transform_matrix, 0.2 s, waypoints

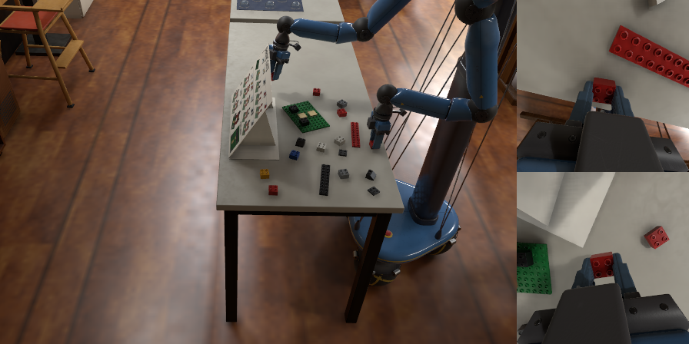R 643 -230 89, 19 13 -97, 59 -81 0, 31. L 253 146 22, 0 0 -100, 10 -99 0, 30. Base. Camera 777 1620 1203, -4 -74 -67, -100 2 4
right matrix: 0.785 0.591 0.185 0.643 0.576 -0.807 0.133 -0.230 0.228 0.002 -0.974 0.089; gripper: 0.031
left matrix: 0.995 0.103 -0.002 0.253 0.103 -0.995 -0.002 0.146 -0.002 0.002 -1.000 0.022; gripper: 0.030
base: 0.000 0.000 0.000

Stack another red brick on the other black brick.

right matrix: 0.842 0.503 0.193 0.607 0.489 -0.864 0.120 -0.207 0.227 -0.007 -0.974 0.100; gripper: 0.000
left matrix: 0.995 0.103 0.000 0.252 0.103 -0.995 -0.002 0.146 -0.001 0.002 -1.000 0.022; gripper: 0.000
